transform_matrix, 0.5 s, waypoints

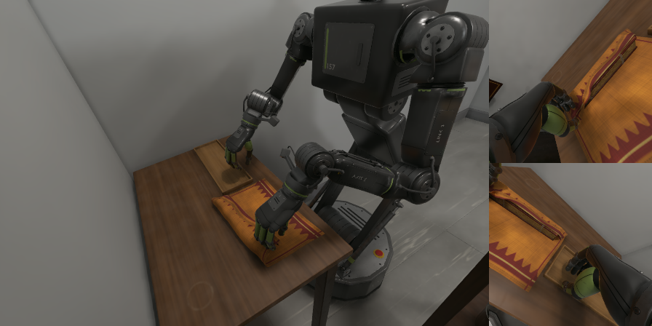R 424 -101 64, 0 0 -100, 100 8 0, 20, tips 15 29 124, 21 65 125, 4 64 125, -13 65 121, -27 67 109. L 486 192 50, 1 7 -100, -99 14 0, 21, tips 15 -29 124, 21 -64 125, 4 -65 125, -13 -65 121, -28 -68 109. Base. Camera 652 503 549, -29 -75 -60, -88 45 -14
right matrix: -0.079 0.997 -0.002 0.424 0.997 0.079 -0.005 -0.101 -0.005 -0.003 -1.000 0.064; gripper: 0.020; thumb: 0.015 0.029 0.124; index: 0.021 0.065 0.125; middle: 0.004 0.064 0.125; ring: -0.013 0.065 0.121; little: -0.027 0.067 0.109
left matrix: -0.144 -0.989 0.014 0.486 -0.987 0.145 0.074 0.192 -0.075 -0.003 -0.997 0.050; gripper: 0.021; thumb: 0.015 -0.029 0.124; index: 0.021 -0.064 0.125; middle: 0.004 -0.065 0.125; ring: -0.013 -0.065 0.121; little: -0.028 -0.068 0.109
base: 0.000 0.000 0.000

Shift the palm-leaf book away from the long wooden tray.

right matrix: -0.079 0.997 -0.002 0.425 0.997 0.079 -0.004 -0.101 -0.004 -0.003 -1.000 0.064; index: 0.021 0.064 0.125; middle: 0.004 0.064 0.126; ring: -0.012 0.065 0.121
left matrix: -0.147 -0.989 0.006 0.485 -0.986 0.147 0.076 0.162 -0.076 0.005 -0.997 0.047; thumb: 0.015 -0.028 0.124; index: 0.021 -0.065 0.125
